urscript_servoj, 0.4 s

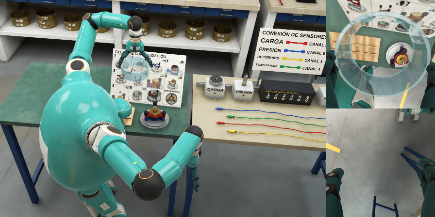R joints 64 109 -55 129 107 -81 -51, 297 -383 163, -1 0 -100, 0 100 0, 126, tips 0 -75 146, 12 74 147, -12 74 147. L joints 99 86 -58 122 -60 104 39, 318 260 297, -1 1 -100, 90 -43 -2, 126, tips 0 85 140, 12 -79 144, -12 -79 144. Torso joints 489. Base. Camera -189 -1078 1260, 34 67 -66, 91 -42 4
servoj([1.1162, 1.9054, -0.9520, 2.2550, 1.8591, -1.4210, -0.8985]) # right
rq_move(0) # right
set_thumb([0.000, -0.075, 0.146]) # right
set_index([0.012, 0.074, 0.147]) # right
set_middle([-0.012, 0.074, 0.147]) # right
servoj([1.7265, 1.4985, -1.0153, 2.1271, -1.0487, 1.8129, 0.6735]) # left
rq_move(0) # left
set_thumb([0.000, 0.085, 0.140]) # left
set_index([0.012, -0.079, 0.144]) # left
set_middle([-0.012, -0.079, 0.144]) # left
set_torso([0.489])
set_base([0.000, 0.000, 0.0000])

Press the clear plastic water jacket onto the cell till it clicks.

servoj([1.1161, 1.9068, -0.9522, 2.2554, 1.8598, -1.4197, -0.8994]) # right
servoj([1.7410, 1.2999, -1.0572, 2.0801, -1.1262, 1.7735, 0.8107]) # left
set_thumb([0.000, 0.068, 0.147]) # left
set_index([0.012, -0.065, 0.149]) # left
set_middle([-0.012, -0.065, 0.149]) # left
